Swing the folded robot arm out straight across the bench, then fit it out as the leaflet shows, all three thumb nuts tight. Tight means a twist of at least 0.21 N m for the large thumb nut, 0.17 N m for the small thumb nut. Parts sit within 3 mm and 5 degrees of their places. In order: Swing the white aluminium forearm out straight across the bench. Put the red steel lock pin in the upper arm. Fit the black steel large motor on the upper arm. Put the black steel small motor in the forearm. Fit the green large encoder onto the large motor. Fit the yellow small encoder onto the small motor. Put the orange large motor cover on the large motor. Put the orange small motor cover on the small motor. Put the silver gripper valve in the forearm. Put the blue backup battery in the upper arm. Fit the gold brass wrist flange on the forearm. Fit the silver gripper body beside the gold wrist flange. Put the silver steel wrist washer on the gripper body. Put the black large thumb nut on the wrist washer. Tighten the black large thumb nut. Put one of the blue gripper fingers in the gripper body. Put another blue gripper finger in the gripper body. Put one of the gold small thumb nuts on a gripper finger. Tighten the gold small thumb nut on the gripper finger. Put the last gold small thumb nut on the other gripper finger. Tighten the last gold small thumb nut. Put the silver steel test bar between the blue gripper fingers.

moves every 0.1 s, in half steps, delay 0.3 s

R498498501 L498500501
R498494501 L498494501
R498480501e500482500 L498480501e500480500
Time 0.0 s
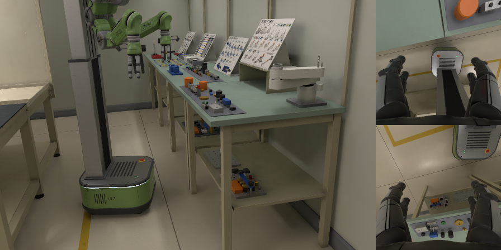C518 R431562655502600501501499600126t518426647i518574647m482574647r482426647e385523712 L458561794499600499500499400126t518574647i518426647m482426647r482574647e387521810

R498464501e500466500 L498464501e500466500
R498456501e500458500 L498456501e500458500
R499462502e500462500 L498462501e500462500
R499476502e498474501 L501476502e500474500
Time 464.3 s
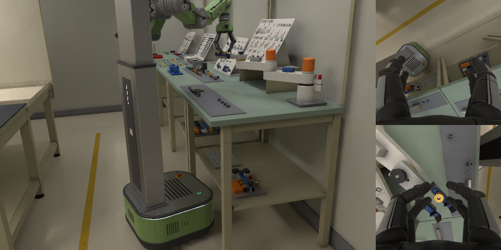C518 R543544716501600494404499471031t518476646i518523647m482524646r482477647e502501658 L396552801502600500526499597126t518574647i518426647m482426647r482574647e440517745

R508500512502380499500e496506495
R504500513502380499500e499506496
R500498515502380499500e499502496
R496500514500380500500e499504498
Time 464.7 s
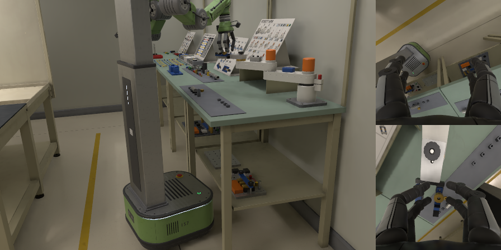C518 R546544717506600496462498408031t518476646i518523647m482524646r482477647e502502658 L397552801502600500526499597126t518574647i518426647m482426647r482574647e440517745

R493498512500380500500e499504498
R491500511502384499500e499502498
R491502507502404499500e499498498
R493506504500430500500e499498498
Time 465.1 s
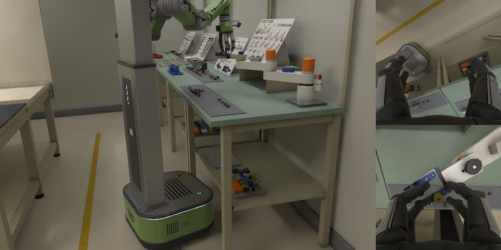C518 R546544720506600502547499412031t518476646i518523647m482524646r482477647e502503657 L396552801502600500526499597126t518574647i518426647m482426647r482574647e440517745

R496508501500462500500
R498510499500486500500
R499508496500496500500
Rr500499500
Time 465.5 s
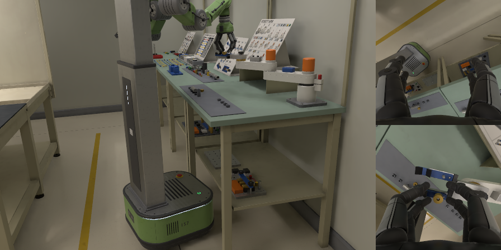C518 R546545721504600505590499457031t518476646i518523647m482524646r482477647e502503657 L397552801502600500526499597126t518574647i518426647m482426647r482574647e440517745

R499500498
Rr500498500
Rt500502500i500497500m500498500r500502500
Rt500505500i500495500m500493500r500504500
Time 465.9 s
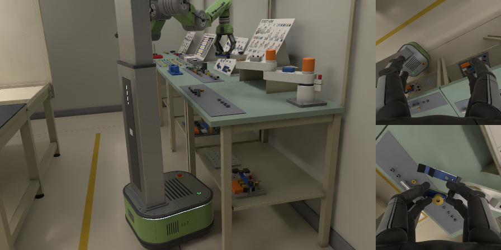C518 R546546721504600505592499460031t518476646i518523647m482524646r482478646e502503657 L397552801502600500526499597126t518574647i518426647m482426647r482574647e440517745

Ri500495500m500491500
Rt500505500i500495500m500496500r500505500
Rt500505500i500495500m500496500r500499500
Rt500502500i500496499m500496499r500505499
Rt500508497i500487495m500486495r500515495
Rt500514493i500478489m500476489r500526489
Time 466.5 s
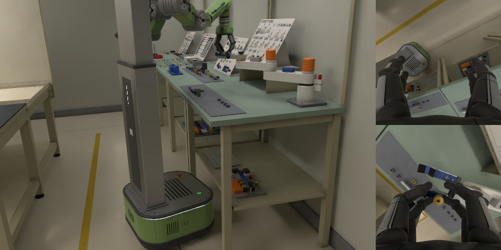C518 R546546721504600505592499460020t518482646i518518647m482518647r482481647e502503657 L396552801502600500526499597126t518574647i518426647m482426647r482574647e440517745

Rt500517492i500476487m500472486r500530486
Rt500510495i500485492m500474487r500527487
Rt500506497i500491496m500476489r500524489
Rt500504498i500493497m500478490r500522490
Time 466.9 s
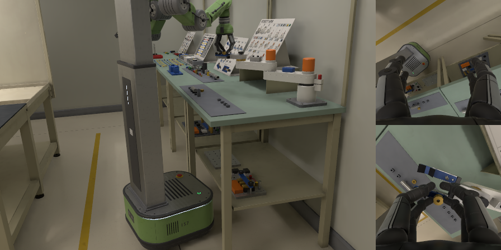C518 R546546721504600505592499460000t518492643i518504641m482517646r482483646e502503657 L397552801502600500526499597126t518574647i518426647m482426647r482574647e440517745

R501498498502504499500t500503498i500494497m500480491r500521490
R503500495502516499500i500495497r500520491
R505500495500534500500t500503499i500496498m500481492
R506500492500560500500t500504498i500494497m500480491r500521491
R507500490500582500500t500506497i500492496m500478490r500523489
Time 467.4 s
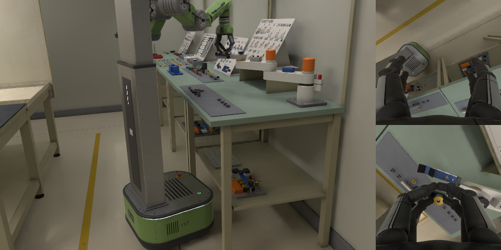C518 R546546721504600506591499458000t518491643i518503641m482517646r482483646e501504656 L397552801502600500526499597126t518574647i518426647m482426647r482574647e440517745

R507500488500598500500t500506497
R506500484500608500500i500493497r500523490
R503498482500612500500i500493496
R501498483500612500500i500492496m500477490r500523490
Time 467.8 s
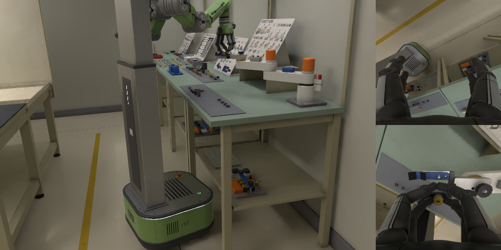C518 R546546720506600503561499421000t518492643i518503641m482517646r482483646e502506657 L397552801502600500526499597126t518574647i518426647m482426647r482574647e440517745

R498500484500614500500e504498505
R494500485500614500500e500482500 Le500502500
R492500486500614500500
R490498486500612500500
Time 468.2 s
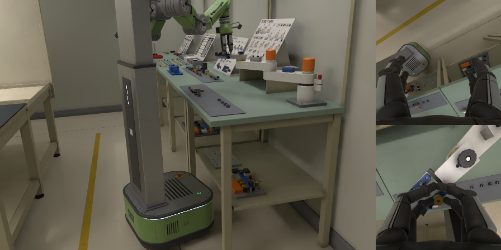C518 R546546718506600498483499401000t518492643i518503641m482517646r482483646e502508658 L397552801502600500526499597126t518574647i518426647m482426647r482574647e440517745

R487498491500614500500m500477490
R486500494500614500500
R484498496500612500500i500493497r500522490
R485498500501612502500
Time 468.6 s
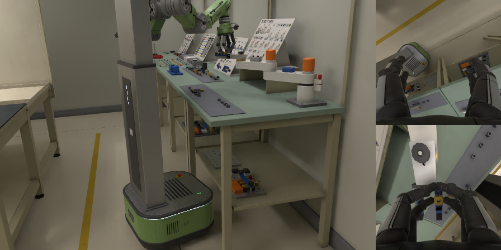C518 R544546716503600494416499446000t518492643i518503641m482517646r482483646e503507658 L396552801502600500526499597126t518574647i518426647m482426647r482574647e440517745

R487498504501612502500
R485498506500614500500t500505498
R488498510500614500500m500478490
R491498511500614500500
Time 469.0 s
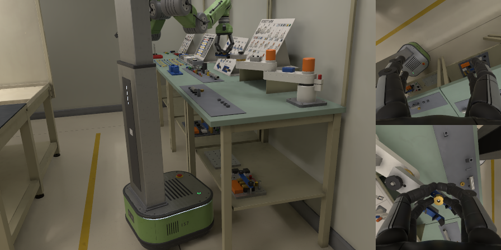C518 R542546717497600494403499526000t518492643i518503641m482517646r482483646e503506659 L396552801502600500526499597126t518574647i518426647m482426647r482574647e440517745

R493498512500614500500r500522490
R498498513502610499500i500494497r500521491
R499498513502592499500t500504498m500479491
R500498508502570499500i500495497r500520491
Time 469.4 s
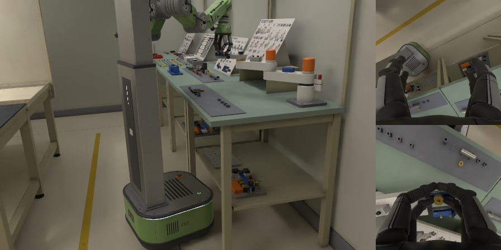C518 R540546719494600497455500589000t518491643i518503641m482517646r482483646e503506659 L396552801502600500526499597126t518574647i518426647m482426647r482574647e440517745

R501498504500540500500m500480491
Rr500520491
hold
R501498498r500521491
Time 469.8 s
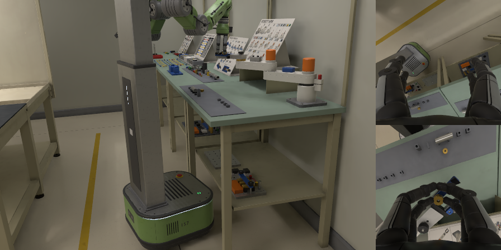C518 R541546721494600502515499599000t518491643i518503641m482517646r482483646e503509659 L396552801502600500526499597126t518574647i518426647m482426647r482574647e440517745

hold
Rt500499500i500501500m500486494r500515494
R501496498502498499500t500492503i500511504m500498499r500503499
R501492498502496499500t500486503i500519505m500506500r500495500
R501488498500492500500t500487503i500518505m500507501r500494500e499478498 Le500502500
R500488494500474500500m500507501r500494500
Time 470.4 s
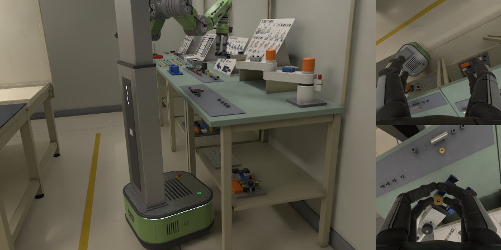C518 R541546721494600502517500599000t518491643i518504641m482517646r482482646e503509659 L396552801502600500526499597126t518574647i518426647m482426647r482574647e440517745

R499492490500448500500m500504501r500497500
R500496485500418500500m500501500
R503498482500394500500
R508500483500382500500
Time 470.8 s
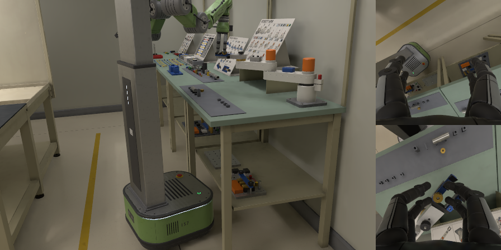C518 R541544720493600501502499600029t518477646i518522646m482523647r482477646e503504658 L397552801502600500526499597126t518574647i518426647m482426647r482574647e440517745

R510500485500378500500e498490501
R513500488500380500500e501506502
R514500492500380500500e501506502
R515498496500378500500e498504501
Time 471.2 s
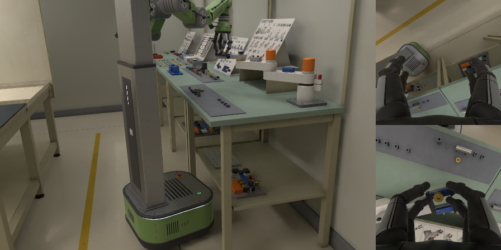C518 R541544718494600496431499573031t518477646i518523647m482524647r482476646e503499658 L396552801502600500526499597126t518574647i518426647m482426647r482574647e440517745

R516500498500380500500e498504499
R517500501500380500500e498504499
R516500504500378500500e498508499
R512498507501380498500e497506497
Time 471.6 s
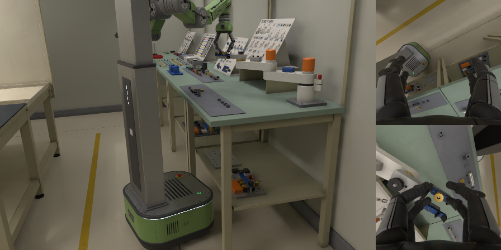C518 R543544717499600493400499493031t518477646i518523647m482524647r482476646e503500658 L397552801502600500526499597126t518574647i518426647m482426647r482574647e440517745

R511498509502380499500e496504495
R507500510500380500500e497504497
R503500512500380500500e497506497
R499500513502380499500e497508497
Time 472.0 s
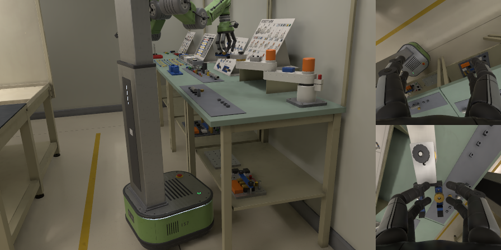C518 R545544717505600495442499418031t518477646i518523647m482524647r482476646e502501658 L397552801502600500526499597126t518574647i518426647m482426647r482574647e440517745

R498498513502380499500e499504496
R493498512502380499500e499502498
R491500511500384500500e499498498
R491504507500404500500e499496498
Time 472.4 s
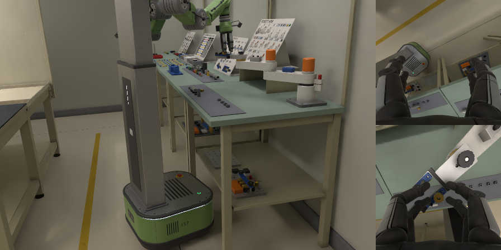C518 R546544719506600501527499404031t518477646i518523647m482524647r482476646e502502657 L397552801502600500526499597126t518574647i518426647m482426647r482574647e440517745

R491506505502430499500e499500498
R496508501502462499500e499506498
R498510499500486500500e500506500
R499506498500496500500e500504500
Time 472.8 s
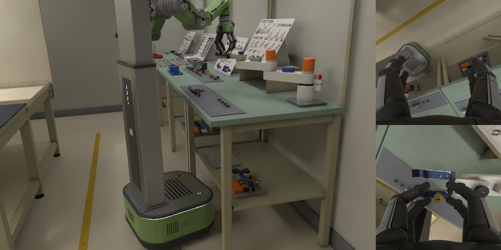C518 R546544721504600505586499449031t518477646i518523647m482524647r482476646e502502657 L397552801502600500526499597126t518574647i518426647m482426647r482574647e440517745

R499504498
hold
Rr500498501
Rt500502500i500497500m500497500r500501501
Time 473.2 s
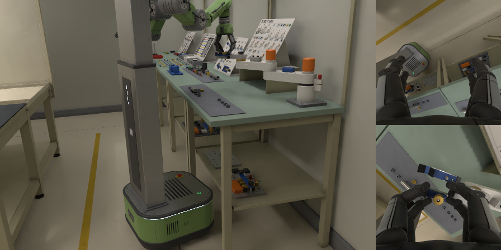C518 R546546721504600505592499460031t518477646i518523647m482524647r482478646e502503657 L397552801501600500526499597126t518574647i518426647m482426647r482574647e440517745

Rt500505500i500495500m500495500r500503501
Rm500495500r500504500
Rt500505500i500495500m500495500r500505500
Rt500505500i500495500m500495500r500505500
Rt500502499i500496498m500495498r500505498
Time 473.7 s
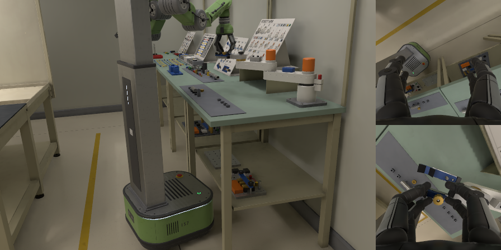C518 R546546721504600505592499460023t518480646i518520647m482520647r482480647e502503656 L397552801502600500526499597126t518574647i518426647m482426647r482574647e440517745

Rt500508496i500487494m500486494r500514494
Rt500514493i500478489m500476488r500524488
Rt500517492i500476488m500471486r500529486
Rm500471485r500530485
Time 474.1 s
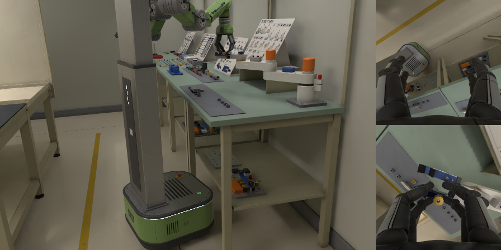C518 R546546721504600505592499460012t518485645i518513645m482518646r482482646e502503656 L396552801502600500526499597126t518574647i518426647m482426647r482574647e440517745

Ri500486493
Rt500509495i500488493m500472486r500528486
Rt500508496i500488494m500473487r500527487
Ri500489494m500474487
Ri500490495m500475488r500526488
Rt500507496
Rr500525488
Ri500490495
Rt500507497
Rt500508496i500489494m500474487r500526487
Rr500527487
hold
hold
hold
Rm500474488r500526488
hold
Ri500490495
Rm500475488
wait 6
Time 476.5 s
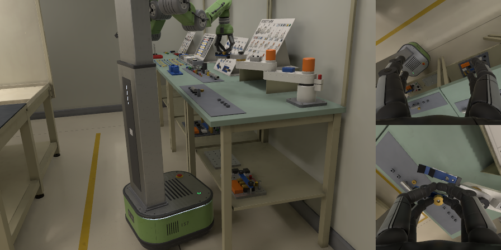C518 R546546721504600506592499460000t518492642i518503641m482516646r482483646e502503656 L397552801502600500526499597126t518574647i518426647m482426647r482574647e440517745

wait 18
R501498498500502500500
R503498497500516500500
R505498495500534500500
R506498492500560500500
R507498490500582500500
R507498488500598500500
R506498484500606500500
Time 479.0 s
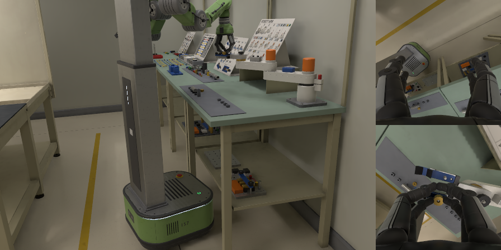C518 R546546721505600505583499445000t518492642i518503641m482516646r482483646e502504657 L396552801502600500526499597126t518574647i518426647m482426647r482574647e440517745

R501498483500612500500
R499498484500614500500r500525488
R498498484500614500500e504498505
R493498483500614500500e501488502
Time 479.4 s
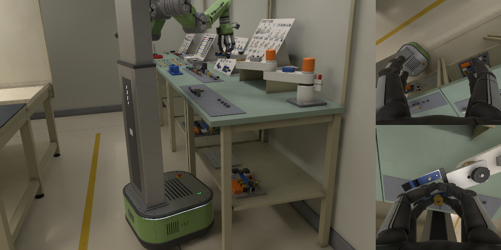C518 R547546719507600501525499403000t518492642i518503641m482516646r482483646e502507658 L397552801501600500526499597126t518574647i518426647m482426647r482574647e440517745

R490498486500614500500e499476498 Le500502500
R488498489500614500500e500482500
R487498491501614502500
R486498494501614502500
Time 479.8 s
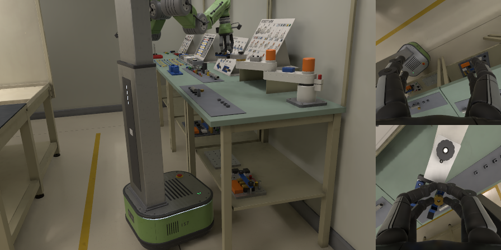C518 R545546717505600496444499417000t518492642i518503641m482517646r482484646e502505658 L397552801502600500526499597126t518574647i518426647m482426647r482574647e440517745

R485498498500612500500
R484498501500612500500
R485498504500614500500
R485498506501614502500
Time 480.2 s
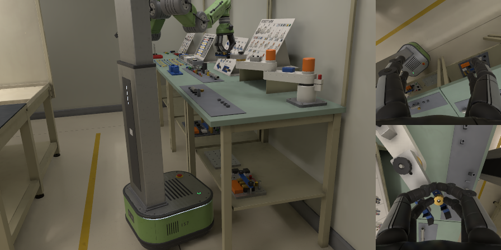C518 R543546716500600493401499485000t518492642i518503641m482517646r482484646e503506659 L396552801502600500526499597126t518574647i518426647m482426647r482574647e440517745

R488498510501612502500t500507496
R491498513502614499500
R493500512500614500500
R495500512500610500500t500508497m500474488r500526488
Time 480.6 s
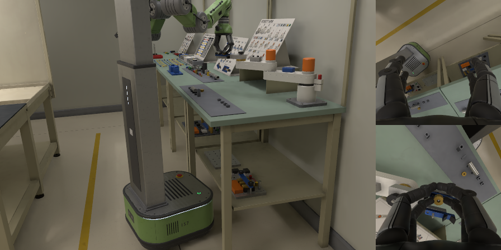C518 R541546717495600495423499563000t518492642i518503641m482517646r482483646e503506659 L396552801502600500526499597126t518574647i518426647m482426647r482574647e440517745

R499498511500592500500t500509496i500489494m500473487r500527487
R502498508502570499500i500488494
R503498503502540499500i500489494r500526487
Rt500507496i500490495m500475488r500525488
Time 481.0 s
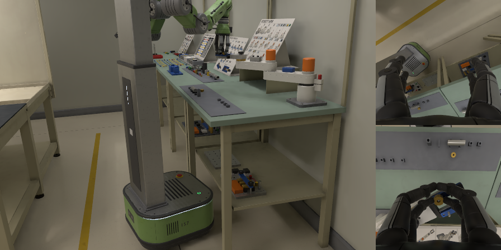C518 R540547720493600500492500600000t518492642i518503641m482517646r482483646e503508659 L396552801502600500526499597126t518574647i518426647m482426647r482574647e440517745

Rt500507497i500491496m500476489r500524489
Rt500506497i500492496r500523489
Rm500477490r500523490
Rt500501499i500498499m500484493r500516493
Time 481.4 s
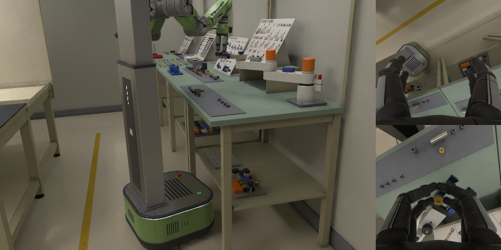C518 R541546721494600502517499598000t518492643i518503641m482517646r482483646e503510659 L396552801502600500526499597126t518574647i518426647m482426647r482574647e440517745

R501498498500498500500t500492502i500511503m500496498r500503498
R501492498500496500500t500486504i500519506m500506501r500494501
R501488496500490500500t500487504i500519505m500507501r500493501e499476496 Le500502500
R500488494500472500500m500507501r500493501
R499492490500448500500m500504501r500496501
R500496485500416500500m500501500r500499500
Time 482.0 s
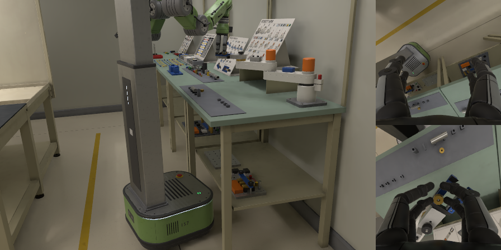C518 R541545721494600502514499599022t518480646i518518646m482520646r482479646e503507659 L397552801502600500526499597126t518574647i518426647m482426647r482574647e440518745

R503498482500392500500t500499500r500501500
R508500483500382500500
R510498485500380500500e498486499
R513498488500380500500e500500500
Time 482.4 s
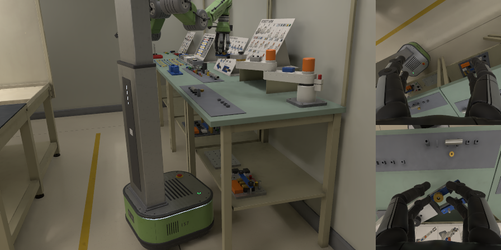C518 R541544719494600498459499591030t518477647i518523646m482524647r482476647e503501658 L397552801502600500526499597126t518574647i518426647m482426647r482574647e440517745

R516500491500380500500e500504500
R517500493500380500500e498504501
R516500498500380500500e498506499
R515500500500378500500e498506499
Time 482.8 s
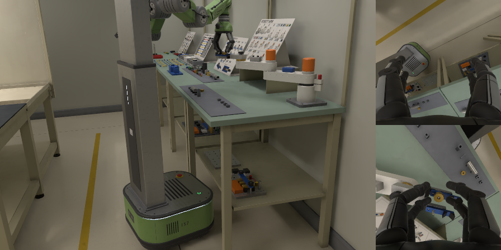C518 R542544717497600494403499526031t518476647i518523646m482524647r482476647e503499658 L397552801502600500526499597126t518574647i518426647m482426647r482574647e440517745

R516500504500380500500e497506497
R512500507500380500500e497504497
R511498509502380499500e497506497
R508498512502378499500e496506495
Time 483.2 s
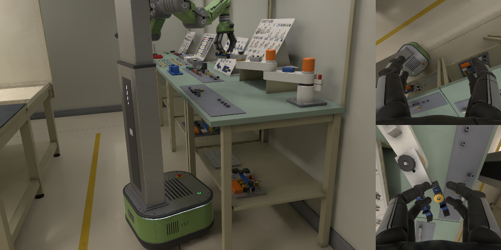C518 R544544716503600494419498442031t518476647i518523646m482524647r482476647e502501658 L397552801502600500526499597126t518574647i518426647m482426647r482574647e440517745

R504500513502378499500e497506497
R500500515500380500500e497504497
R496500514500380500500e499502496
R491498513502380499500e499502496
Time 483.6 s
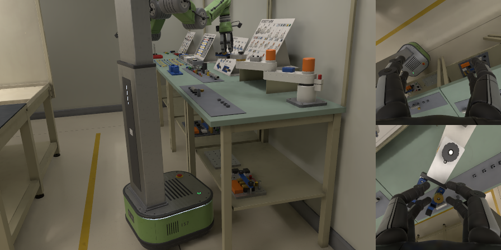C518 R546544718506600499495499400031t518476647i518523646m482524647r482476647e502501657 L397552801502600500526499597126t518574647i518426647m482426647r482574647e440517745

R491498511502384499500e499502496
R491502507500404500500
R493506504500430500500
R496510501500460500500
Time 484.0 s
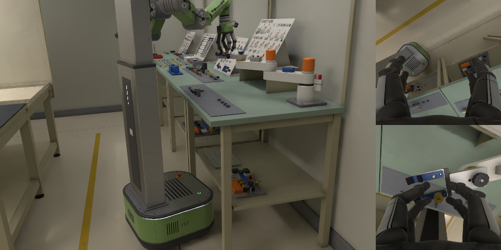C518 R546544721505600504573499431031t518476647i518523646m482524647r482476647e502502657 L397552801502600500526499597126t518574647i518426647m482426647r482574647e440517745

R499510498502484499500
R499508496
hold
Rr500498500
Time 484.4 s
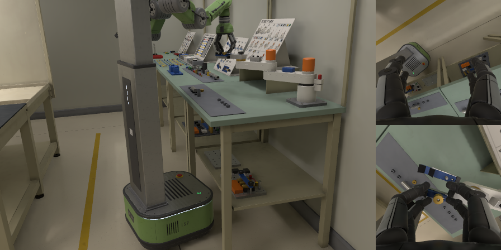C518 R546546721504600505592499460031t518476647i518523646m482524647r482478646e501501656 L397552801502600500526499597126t518574647i518426647m482426647r482574647e440517745

hold
Rt500504500i500498500m500497500r500502500
Rt500506500i500495500m500495500r500504501
Rm500495500
Rt500506500i500495500m500495500r500504500
Ri500495500m500495500r500500499
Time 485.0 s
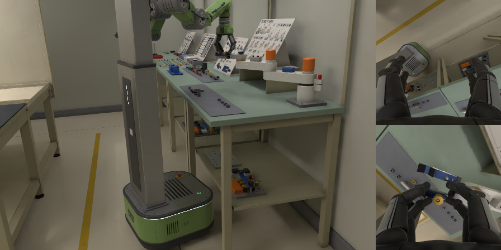C518 R546546721504600506592499460026t518480647i518522646m482522647r482480646e501502656 L397552801502600500526499597126t518574647i518426647m482426647r482574647e440517745

Rt500503499i500497499m500496499r500505498
Rt500508497i500489496m500487495r500515495
Rt500513493i500481491m500479490r500523490
Rt500512494i500482492m500478490r500524490
